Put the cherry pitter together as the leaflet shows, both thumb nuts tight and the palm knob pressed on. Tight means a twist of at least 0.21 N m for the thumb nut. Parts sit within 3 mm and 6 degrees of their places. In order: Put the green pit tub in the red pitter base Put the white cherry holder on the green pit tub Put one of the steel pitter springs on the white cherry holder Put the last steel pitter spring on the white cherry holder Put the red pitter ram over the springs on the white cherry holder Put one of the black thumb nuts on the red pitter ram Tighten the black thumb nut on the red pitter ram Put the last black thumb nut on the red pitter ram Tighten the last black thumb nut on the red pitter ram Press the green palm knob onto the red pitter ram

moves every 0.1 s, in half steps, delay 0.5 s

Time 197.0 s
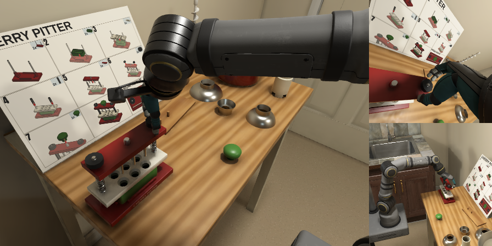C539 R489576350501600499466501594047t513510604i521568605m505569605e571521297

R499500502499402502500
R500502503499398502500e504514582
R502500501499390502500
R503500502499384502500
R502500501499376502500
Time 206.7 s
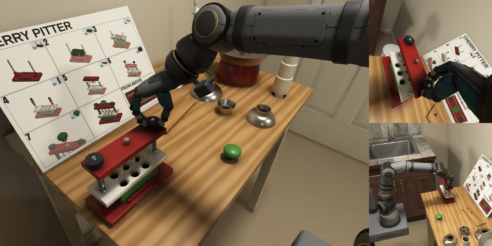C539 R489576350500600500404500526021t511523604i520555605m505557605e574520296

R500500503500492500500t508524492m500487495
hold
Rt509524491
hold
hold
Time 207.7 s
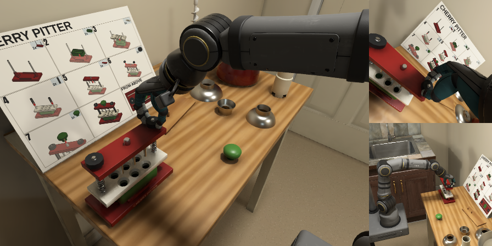C539 R489576350500600500425499566021t511522604i520554605m506557605e574520291

R502500504500528500500
R502500504500528500500
R502500504500524500500
R502498504500518500500
R502500504500516500500t511533485
R502500504498514499500
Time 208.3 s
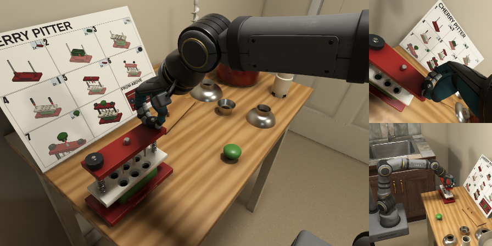C539 R489576350500600500429500570020t510523604i520554605m504557605e574520291

R502500504498514499500
R502500504498516499500
R503500502500516500500
R503500502500516500500t513533484i497485494
R500500503500514500500
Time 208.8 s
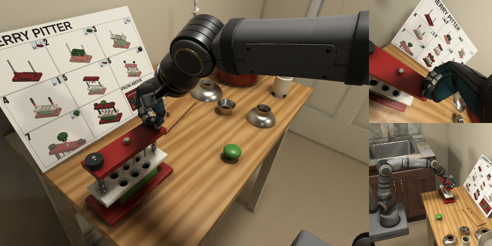C539 R488576350500600500440499580020t509523604i520554605m504557605e573520291

R500500503500498500500
hold
hold
hold
hold
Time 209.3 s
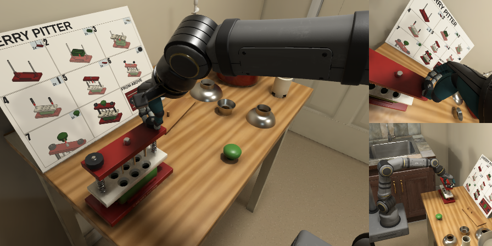C539 R488576350500600500448500585020t510523604i520554605m504557605e573520292

Rt509524491i498489496m501488495
Rt503507498i499497499m500496499
Rt500499500i500501500m500501500
R500498503t500499500i500501500
R502480501t501499500i500502500m500502500
R502462501m500501500
R510446503500496500500t501496500i499504500m500504500
R524448505500490500500t502490500i500511500m500510500
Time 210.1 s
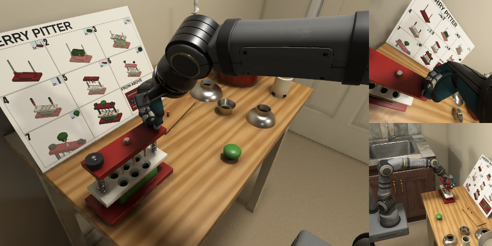C539 R488576350500600500445499584022t510522604i520554605m504557605e573520292

R552468513498480499500t502486500i500516500m501515500
R579494518498474499500t502484500i500518500m501517500
R600524523498472499500i500512500m502511500
R607546526500472500500m501505500
R610564526500472500500
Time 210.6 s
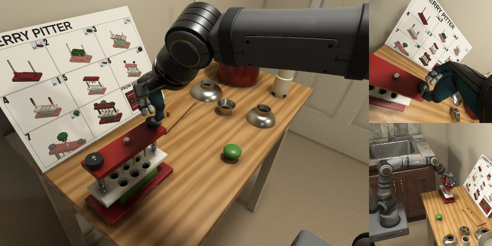C539 R489570350500600500445500583028t510519604i520558605m503561605e574520289

R610576526500472500500
R608582524500472500500
R607584526500472500500
R601578524501474498500
R591570522500476497500
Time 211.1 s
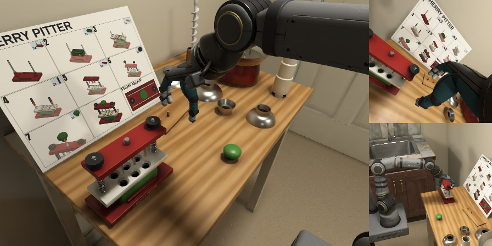C539 R507572354500600500431500572064t512502604i520577605m505578605e578520278

R570554516500480497500
R549540514500486497500
R529524508501492498500
hold
hold
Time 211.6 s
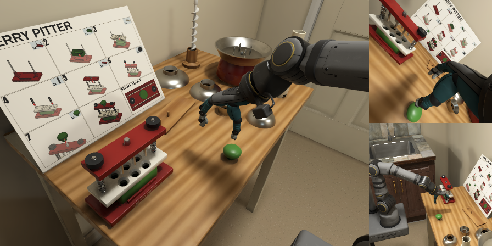C539 R527587359499600500419499559064t512501604i520577605m505578605e581520278

hold
hold
hold
hold
hold
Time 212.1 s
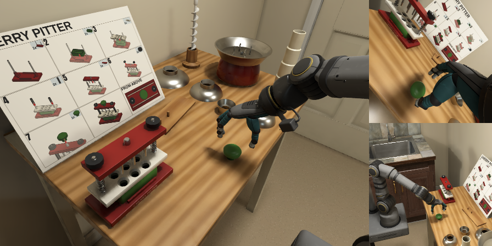C539 R538595361500600500414500550064t512501604i520577605m505578605e582520282

hold
R498518503
R497536508
R497550508499500502500
R498550506
R500540503
R499530502t500505500i500495500m500497500
Rt500511500i500490500m500492500
Rt500514500i500487500m500488500
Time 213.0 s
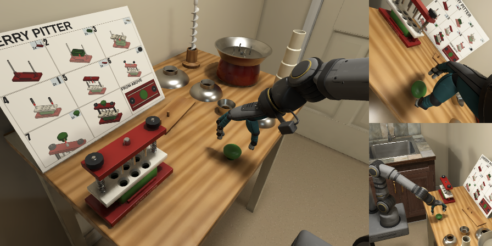C539 R537598361500600500414500550064t512501604i520577605m505578605e581519283

Rt500513500i500487500m500488500
R500500500t500506500i500495500m500489500
Rt500498500i500501500m500495500
Rt501505500i499498500m500499499
Rt501517497i499493499m500495498
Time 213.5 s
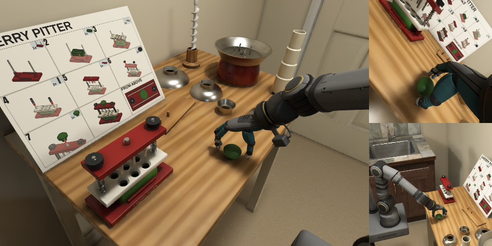C539 R537606362500600500414500550053t513507604i520571605m505573605e580519288

Rt502527494i499487498m500490497
Rt502527493i499487498m500488497
Rt502527493i498485497m500486496
R499490502i498485497
R499474502
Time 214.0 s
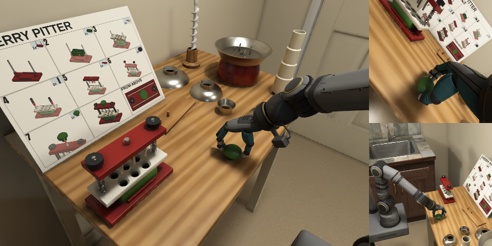C539 R537606362500600500414500550041t512511604i520565605m505564606e580519288

R489456495t502527492
R473440486
R450430474
R431420462
R418416453
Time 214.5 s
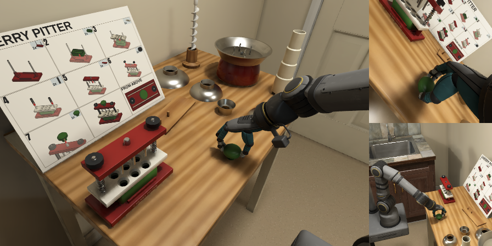C539 R537605362500600500414500550037t512514604i520564605m505564605e580519287

R410416447
R406418446e494504468
R406420446
R404422448
R402428448
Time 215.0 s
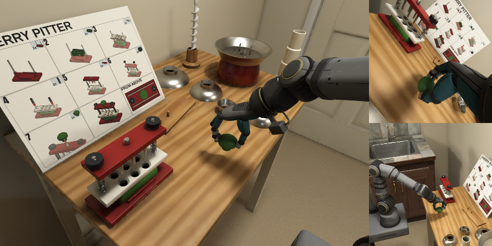C539 R529592357500600500414500550037t512515604i520564605m505565605e582520279

R394436452500498500500
R385446458
R383458467
R387470475
R404482482
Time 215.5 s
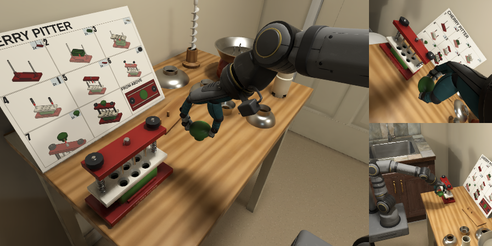C539 R509575346500600500414500550037t512515604i520564605m505565605e580520275

R427490489
R454496496
hold
R492500501
hold
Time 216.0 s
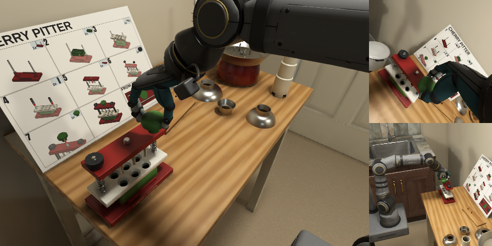C539 R486565338501600500413501550037t512515604i520564605m505565605e575520287

hold
hold
hold
hold
hold
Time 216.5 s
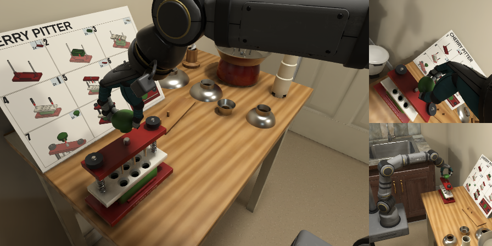C539 R478565337500600500413500550037t512515604i520564605m505565605e572520292

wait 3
R500504500
R501508498
R501512498
R501514498498500499500
R500514500
R500514500
R500514500
R500514500
R502514501
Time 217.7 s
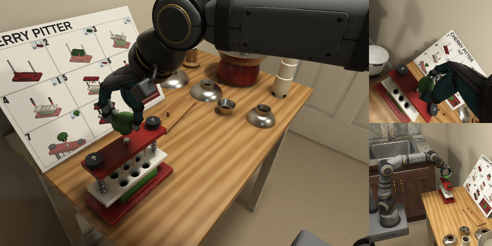C539 R479566336500600500413500550037t512515604i520564605m505565605e572520292

R502514501
R502514501
R500514500
R500514500
R500514500
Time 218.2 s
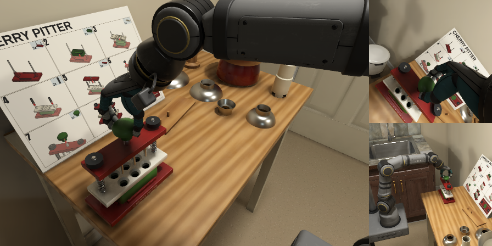C539 R479569336501600500413501550037t512515604i520564605m505565605e572520292

R502512501
R502510501
hold
hold
R500500500500500500500
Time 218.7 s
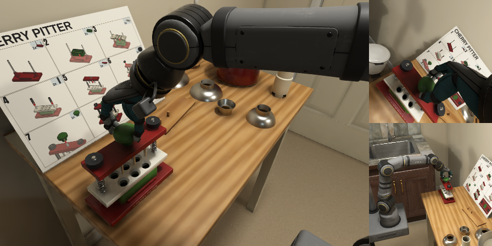C539 R479572336501600500413501550037t512515604i520564605m505565605e572520292

Rt504527493
hold
hold
hold
hold
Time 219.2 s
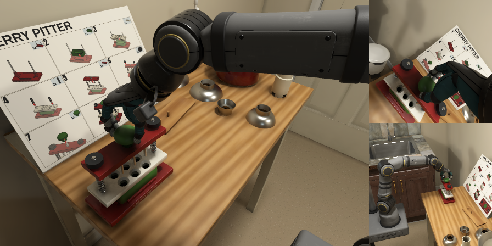C539 R479573336500600500413500550037t512515604i520564605m505565605e572520292

R500496500
R500494500
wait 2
R501496498
R501498498t503521495i499489498m500490498
Rt501507499i500496499m500496499
R500498500t500499500i500501500m500501500
Rt500498500i500501500
R500496500t500498500i500502500m500501500
R500484500t500498500i500502500m500502500
R502464501t500496500i500504500m500504500
R502438501t501491500i499508500m500510500
R503418500t501487500i499513500m500514500
R512408494t501484500i499517500m500517500
R524410490i500512500m500510500
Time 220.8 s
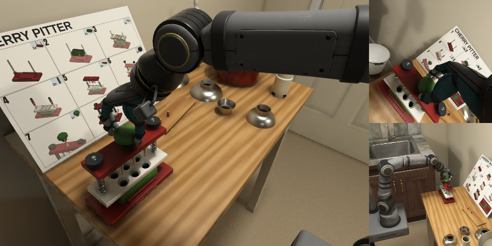C539 R479573336500600500413500550042t512512605i521566605m505567606e572520292

R536418484m500504499
R542430483
R537446483i500499500
R529462487
R518478493
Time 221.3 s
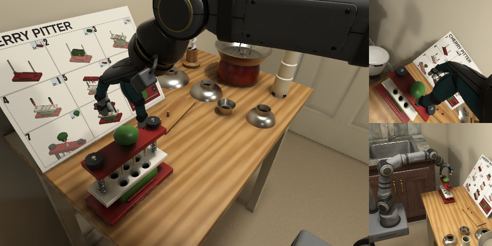C539 R480558335500600500413500550074t513497605i520583606m505584606e573520290

hold
hold
hold
hold
hold
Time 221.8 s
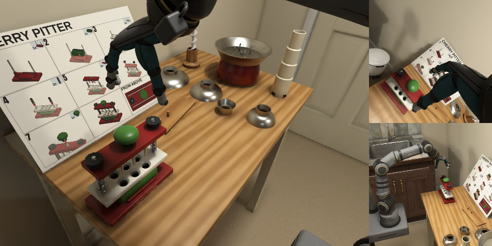C539 R486547332500600500413500550079t513493604i520585606m505585605e576520284

R500500503
R499500504
hold
hold
R500500503
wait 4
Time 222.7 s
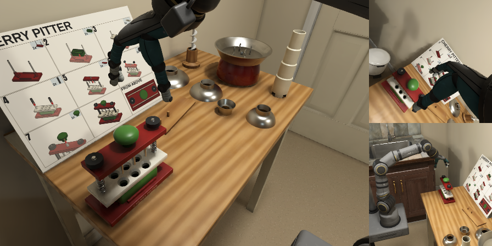C539 R487545332500600500413500550079t513493604i520585605m505585605e576520284

hold
hold
hold
hold
hold
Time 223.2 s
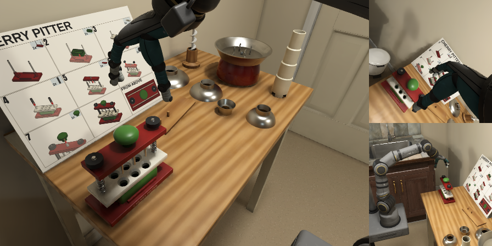C539 R487545332500600500413500550079t513493604i520585605m505585605e576520284

hold
hold
hold
hold
hold
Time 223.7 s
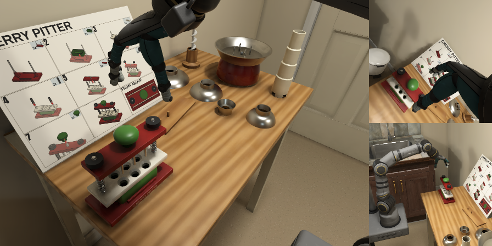C539 R487545332500600500413500550079t513493604i520585605m505585605e576520284

done
